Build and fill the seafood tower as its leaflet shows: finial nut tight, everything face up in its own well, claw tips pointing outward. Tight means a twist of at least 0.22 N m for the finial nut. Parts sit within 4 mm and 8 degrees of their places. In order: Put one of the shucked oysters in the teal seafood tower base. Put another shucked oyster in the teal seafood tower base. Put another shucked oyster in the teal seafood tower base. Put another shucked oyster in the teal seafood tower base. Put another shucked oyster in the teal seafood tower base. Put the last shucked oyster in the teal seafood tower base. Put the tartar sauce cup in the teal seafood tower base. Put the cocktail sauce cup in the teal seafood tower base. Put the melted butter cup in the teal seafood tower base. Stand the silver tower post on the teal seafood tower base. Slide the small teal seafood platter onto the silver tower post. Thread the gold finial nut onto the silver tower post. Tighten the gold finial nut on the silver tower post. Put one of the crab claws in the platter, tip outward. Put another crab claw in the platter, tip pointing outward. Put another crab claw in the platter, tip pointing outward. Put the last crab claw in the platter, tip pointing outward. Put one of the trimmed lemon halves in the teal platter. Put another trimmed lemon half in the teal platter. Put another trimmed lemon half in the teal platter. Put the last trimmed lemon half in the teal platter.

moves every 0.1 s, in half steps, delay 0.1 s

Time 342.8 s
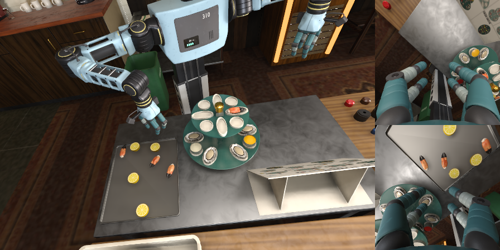C550 R441645371499600501422499563042t519471631i519529631m481529631r481471631e377581409 L593606415498600503435501424040t518529631i519472632m481472631r481529631e616573484

R388552522499464502500e477468587
R388554522499464502500
R389558523500464500500t500501500i500499500m500499500r500502500
R389558523500464500500r500501500
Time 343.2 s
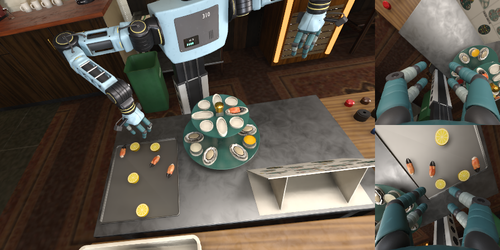C550 R422653373499600500411499545042t519471631i519529631m481529631r481471631e372575425 L593606415498600503435501424040t518529631i519472632m481472631r481529631e616573484

R389558523499464502500
R390556526499464502500
R390558526499464502500e501486533
R387558527499464502500
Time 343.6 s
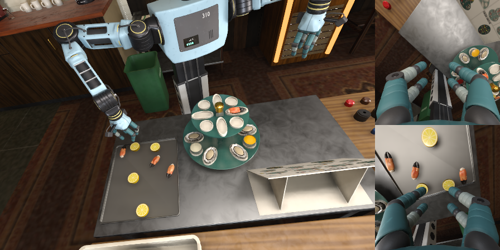C550 R403664376499600500403499526040t519472631i519528631m481528631r481472631e371570433 L593606415498600503435501424040t518529631i519472632m481472631r481529631e616573484

R390560526499466502500
R405566522499470502500
R424574516499476502500
R452576512
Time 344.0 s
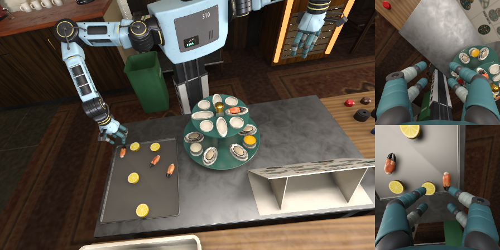C550 R385674380499600500400499506040t519472631i519528631m481528631r481472631e372569436 L593606415498600502435501424040t518529631i519472632m481472631r481529631e616573484

R475570507
R493556503
R500540503
R500524503
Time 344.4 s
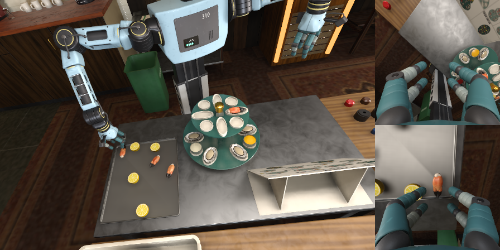C550 R379686381499600500400499500040t519472631i519528631m481528631r481472631e371573430 L593606415498600503435501424040t518529631i519472632m481472631r481529631e616573484

R500510503
Re499508502
hold
hold
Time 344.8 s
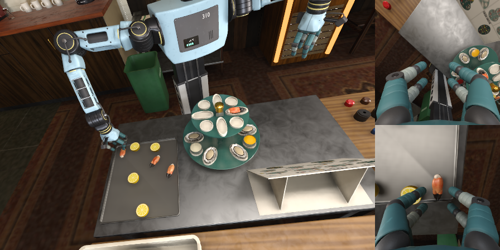C550 R379689381498600500400498500040t519472631i519528631m481528631r481472631e372574428 L593606415498600503435501424040t518529631i519472632m481472631r481529631e616573484

R502498501500498500500
hold
hold
hold
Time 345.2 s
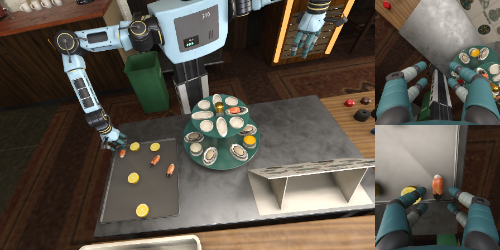C550 R379689381498600500400498499040t519472631i519528631m481528631r481472631e371575428 L593606415498600503435501424040t518529631i519472632m481472631r481529631e616573484

hold
hold
R502500504
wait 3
R500508500500502500500t500501500i500499500m500499500r500502500
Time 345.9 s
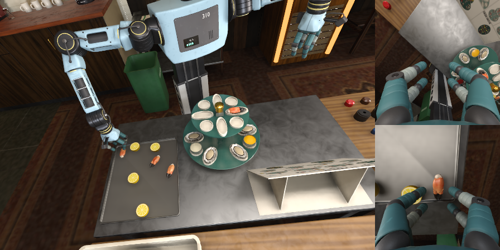C550 R380689381498600500400498499040t519472631i519528631m481528631r481472631e371575428 L593606415498600503435501424040t518529631i519472632m481472631r481529631e616573484

R498518499r500501500
R497530498t500504499i500494499m500494499r500506499
R497540498500502500500t500500501i500499500m500500501r500501500
R497544498t500504499i500494499m500495499r500506499
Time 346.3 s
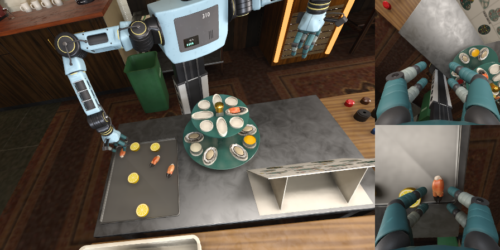C550 R379693380499600500400499500036t519474631i519526631m481526630r481475631e372576426 L593606415498600503435501424040t518529631i519472632m481472631r481529631e616573484

R498542499t500499501i500501501m500502501r500498501
R500532500m500501500r500498500
R500522503
hold
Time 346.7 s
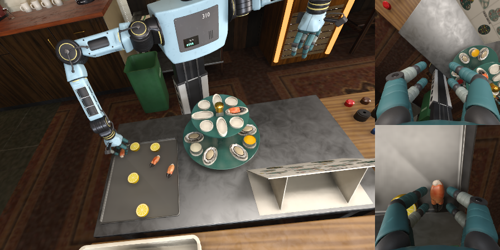C550 R379700380499600500400499501035t519474631i519525631m481526631r481475631e373579421 L593606415498600503435501424040t518529631i519472632m481472631r481529631e616573484

R500504503i500501500
hold
Rt500506499i500494499m500495500r500504500
hold
Rt500506500i500494500r500504500
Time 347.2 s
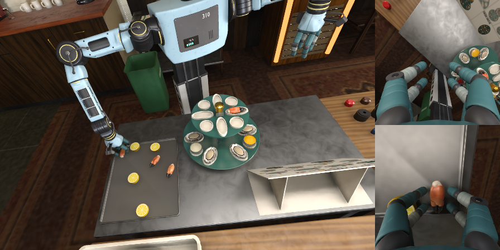C550 R379701380498600500400498501035t519474631i519526631m481526631r481474631e373580419 L593606415498600503435501424040t518529631i519472632m481472631r481529631e616573484

Rt500505500i500495500m500495500r500504500
Rt500504500i500496500m500496500r500504500
Rt500501500i500499500m500496500r500504500
Rt500499500m500495500r500504500
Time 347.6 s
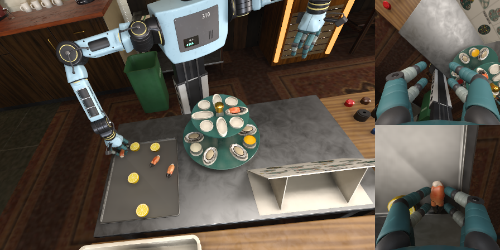C550 R379701380498600500400498501023t519480631i519520631m481520631r481479631e373580419 L593606415498600503435501424040t518529631i519472632m481472631r481529631e616573484

Rt500503499i500496499m500497499r500503499
Rt500508498i500489497m500491497r500508497
Rt500512496i500483494m500486494r500514495
Ri500483493m500484494r500516494
Rr500515495
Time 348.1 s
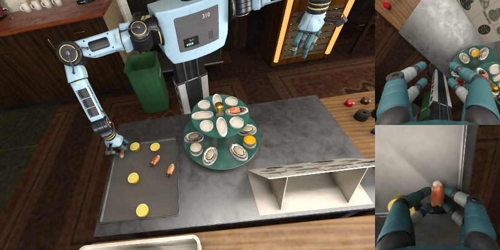C550 R379701380498600500400498501021t519482631i519519631m481518631r481481630e373580419 L593606415498600503435501424040t518529631i519472632m481472631r481529631e616573484

Ri500484494
R500494503
R500486503
R499470502
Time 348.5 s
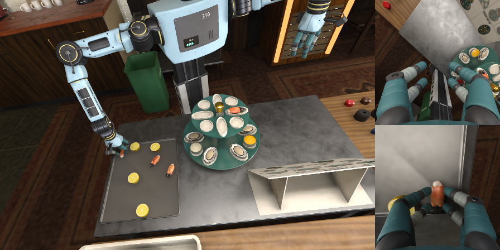C550 R379700380498600500400498501020t519482631i519518631m481518630r481481630e373580420 L593606415498600503435501424040t518529631i519472632m481472631r481529631e616573484

R500452500
R508434499
R522418494e492472551
R541412491
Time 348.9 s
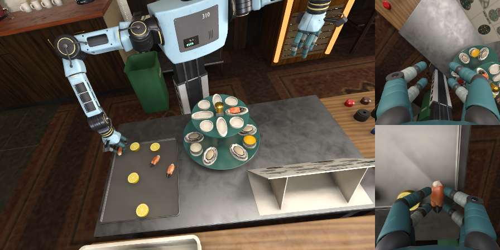C550 R379692380498600500400498501020t519482631i519518631m481518630r481481630e372577424 L593606415498600503435501424040t518529631i519472632m481472631r481529631e616573484

R563416484
R580424481
R592432478
R598438477
